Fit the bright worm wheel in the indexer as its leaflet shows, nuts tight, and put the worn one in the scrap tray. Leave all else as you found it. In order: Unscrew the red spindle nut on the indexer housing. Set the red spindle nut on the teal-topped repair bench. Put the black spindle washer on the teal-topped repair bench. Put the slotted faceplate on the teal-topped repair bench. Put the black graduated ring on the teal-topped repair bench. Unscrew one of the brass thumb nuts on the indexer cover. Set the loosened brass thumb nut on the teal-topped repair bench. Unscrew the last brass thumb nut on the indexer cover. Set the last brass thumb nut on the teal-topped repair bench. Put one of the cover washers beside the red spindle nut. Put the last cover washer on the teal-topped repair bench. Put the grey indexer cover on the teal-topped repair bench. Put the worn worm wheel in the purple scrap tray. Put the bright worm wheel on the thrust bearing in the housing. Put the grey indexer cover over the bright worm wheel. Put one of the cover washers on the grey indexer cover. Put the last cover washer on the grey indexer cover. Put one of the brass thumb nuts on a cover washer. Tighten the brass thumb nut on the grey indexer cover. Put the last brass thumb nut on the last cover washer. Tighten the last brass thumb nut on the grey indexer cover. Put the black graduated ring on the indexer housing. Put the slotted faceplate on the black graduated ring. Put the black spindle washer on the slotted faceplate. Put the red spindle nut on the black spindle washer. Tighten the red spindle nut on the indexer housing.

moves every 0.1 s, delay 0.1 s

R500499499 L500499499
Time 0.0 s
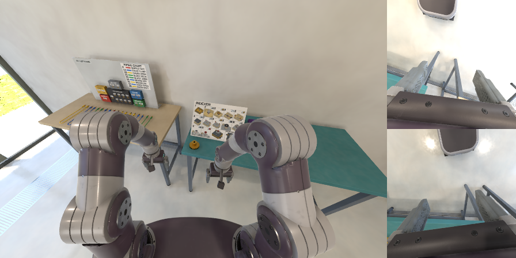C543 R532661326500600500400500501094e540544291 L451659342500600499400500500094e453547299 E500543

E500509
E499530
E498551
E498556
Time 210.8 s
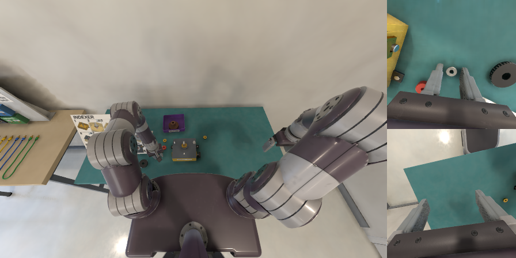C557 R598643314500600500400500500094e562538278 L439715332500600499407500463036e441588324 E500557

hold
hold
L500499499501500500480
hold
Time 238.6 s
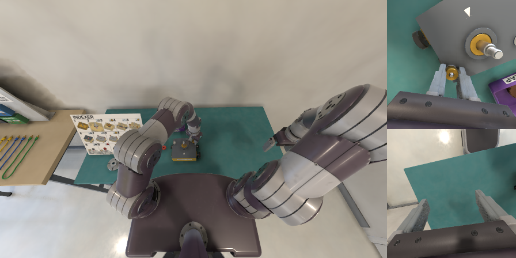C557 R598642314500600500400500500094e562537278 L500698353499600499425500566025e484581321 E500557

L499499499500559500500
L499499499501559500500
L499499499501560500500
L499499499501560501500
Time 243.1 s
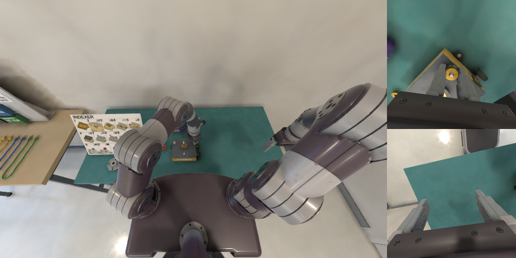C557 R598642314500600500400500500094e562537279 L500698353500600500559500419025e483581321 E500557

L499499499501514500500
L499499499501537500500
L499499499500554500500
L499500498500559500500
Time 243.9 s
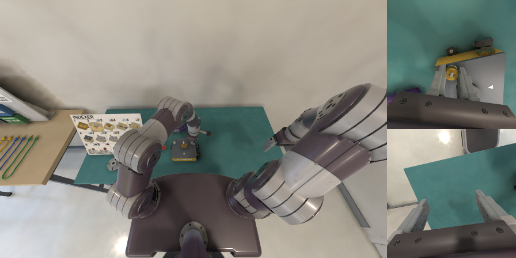C557 R598642314500600500400500500094e562537278 L500698353501600500452500412025e483581321 E500557

L499499499500560501500
L499499499500559500500
L499499499500559500500
L499499499500559500500
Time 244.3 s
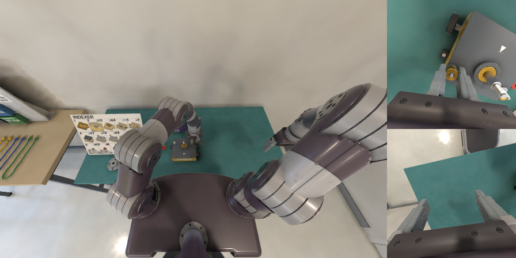C557 R598642314500600500400500500094e562537278 L500698353500600499401500483025e484581321 E500557

L499499499500560500500
L499499499501560500500
L499499499501559500500
L499499499500559501500
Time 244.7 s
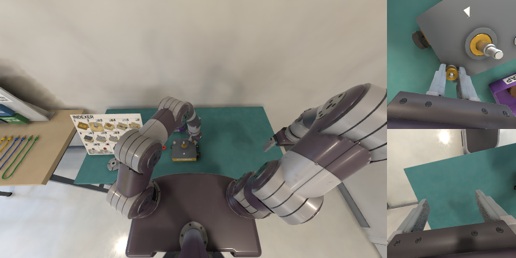C557 R598642314500600500400500500094e562537278 L500698353500600499426500567025e484581321 E500557

L499499499500560501500
L500499499500560500500
L500499499501560500500
L500500499501560500500
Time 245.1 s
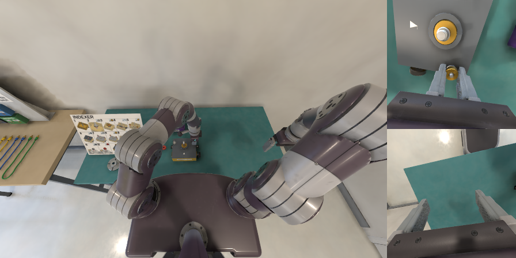C557 R598642314500600500400500500094e563537278 L500698353499600499505501600025e484581321 E500557

L500500499500560500500
L500500499500559500500
L500500499501560500500
L500499499501560500500
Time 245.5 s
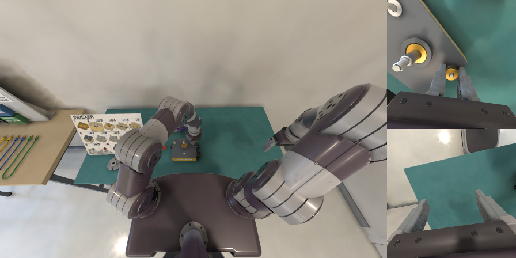C557 R598642314500600500400500500094e563537279 L500698353500600500574500567025e484581321 E500557

L499499499500546500500
L499499499500522500500
hold
hold
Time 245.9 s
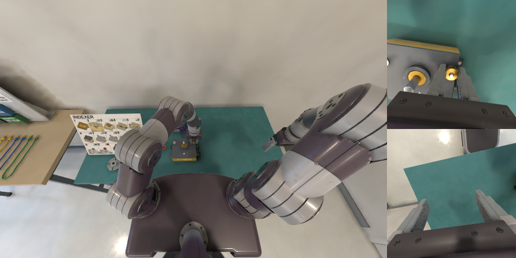C557 R598642314500600500400500500094e562537278 L500698353500600500600500499025e484581321 E500557

L499499499500500500508
hold
hold
hold
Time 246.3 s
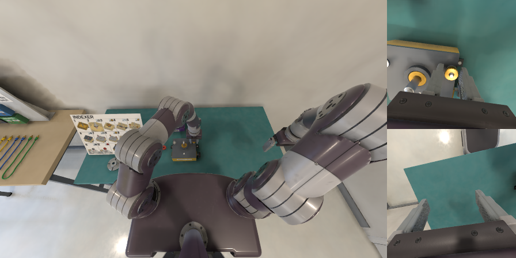C557 R598642314500600500400500500094e562537278 L500698353500600500600500497033e484581321 E500557

L500500499500496500500
L499500499500475500500
L499499499501453499500
Re500499500 L499499499501442499500e498501496
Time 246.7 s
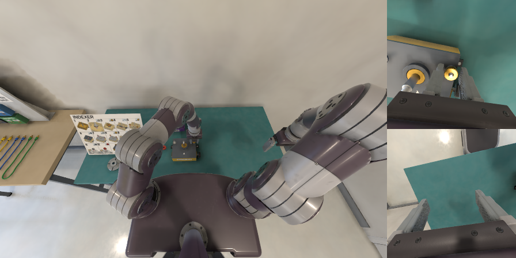C557 R598642314500600500400500500094e562537279 L500698353500600500599500513033e484581321 E500557

L499499498500441500500
L499499498499441500500
L499499499500440500500
L499499499500440500500
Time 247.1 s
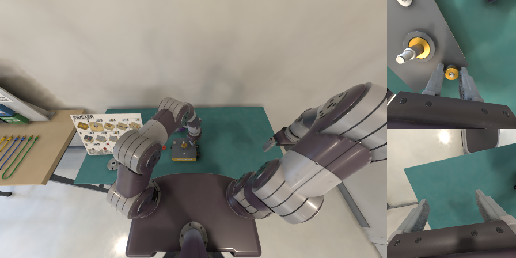C557 R598642314500600500400500500094e563536279 L500698353499600500554500584033e484581320 E500557

L499499499500441499500
L499499499500440499500
L499499499500440500500
L499499499499441500500
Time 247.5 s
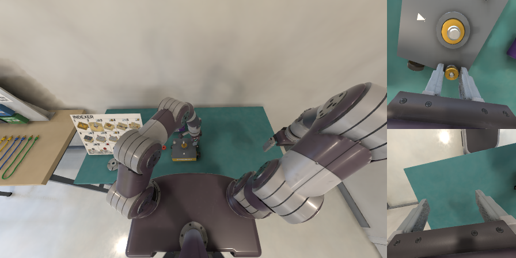C557 R598642314500600500400500500094e563536279 L500698353499600500467500594033e484581320 E500557

L499499498500441499500
L499499499500440499500
L499499499500440499500
L499500499500441500500
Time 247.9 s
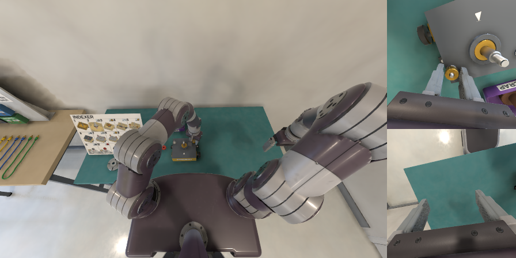C557 R598642314500600500400500500094e563536279 L500698353500600499406500533033e483581321 E500557

L499500499500441500500
L499499499500441499500
L499498499500440499500
L499499499500440499500
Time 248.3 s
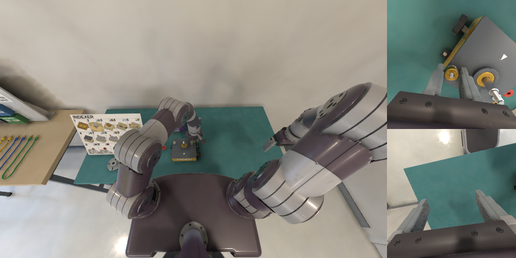C557 R598642314500600500400500500094e563536279 L500698353500600499415500447033e483581321 E500557

L499499499500441500500
L499499499500440500500
L499499499500441500500
L499499499500441499500
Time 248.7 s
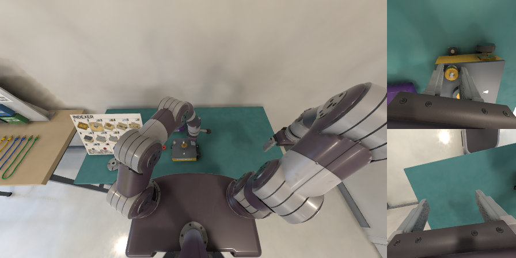C557 R598642314500600500400500500094e563536279 L500698353500600500489500401033e483581321 E500557

L499499499500445499467
L499499499500465500500
L499499499501487500500
hold
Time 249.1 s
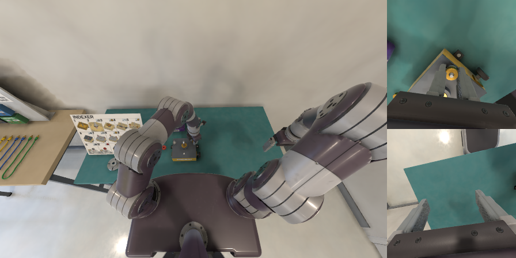C557 R598642314500600500400500500094e563536279 L500698353501600500556499417025e483581321 E500557

L499499499500505500500
L499499499500526501500
L499499499500547501500
L499499499500557500500
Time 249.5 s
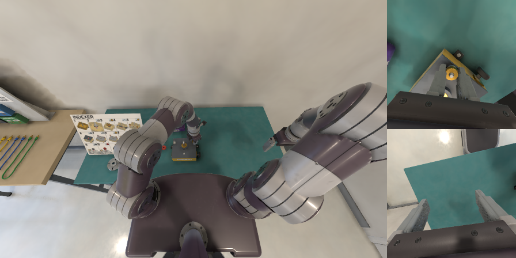C557 R598642314500600500400500500094e563536279 L500698353501600500546500411024e483581321 E500557

L499499499500559500500
L499499499501559500500
L499499499501560500500
L499499499501560500500
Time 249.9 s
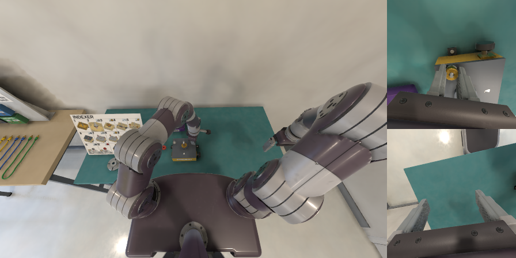C557 R598642314500600500400500500094e563536278 L500698353501600499462500407024e483581321 E500557

L499499499501560500500
L499499499501559500500
L499499499501560500500
L499499499501560500500
